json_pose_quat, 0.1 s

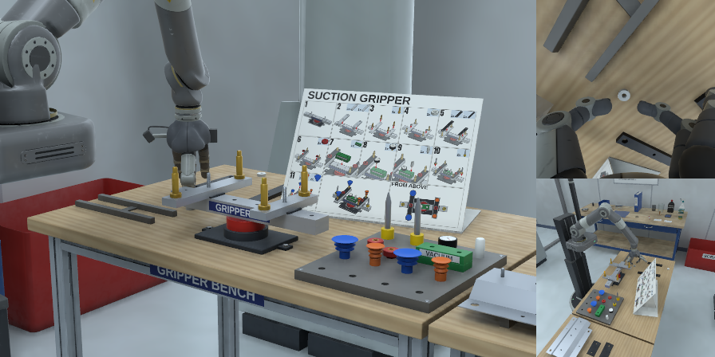R 585 220 38, 2 3 -100, 66 75 4, 38, tips 0 -33 158, 30 125 156, 0 28 160, -30 124 157. Base. Camera -641 -1367 555, 66 71 -24, 73 -68 -1
{"arm": {"position": [0.585, 0.220, 0.038], "rotation": [0.005, 0.352, 0.936, 0.018], "gripper": 0.038, "thumb": [0.000, -0.033, 0.158], "index": [0.030, 0.125, 0.156], "middle": [0.000, 0.028, 0.160], "ring": [-0.030, 0.124, 0.157]}, "base": [0.000, 0.000, 0.000]}

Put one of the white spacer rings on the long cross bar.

{"arm": {"position": [0.585, 0.219, 0.037], "rotation": [0.009, 0.350, 0.936, 0.021], "gripper": 0.036, "thumb": [0.000, -0.031, 0.158], "index": [0.030, 0.124, 0.157], "middle": [0.000, 0.029, 0.160], "ring": [-0.030, 0.125, 0.157]}}
